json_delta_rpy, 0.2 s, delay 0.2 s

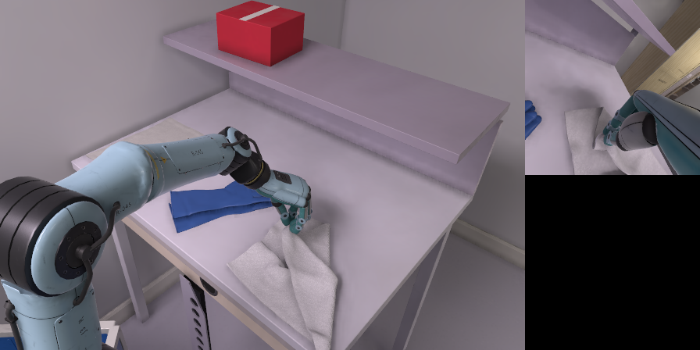R 551 362 81, 7 1 -100, 99 12 7, 0, tips 18 50 149, 26 60 150, 5 63 150, -15 58 144, -33 60 130. Camera 457 -380 788, 3 79 -61, 100 -4 0

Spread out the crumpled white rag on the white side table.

{"arm": {"position": {"x": 13.2, "y": -1.5, "z": 4.9}, "rotation": {"roll": 0.0, "pitch": 0.0, "yaw": -0.5}}}
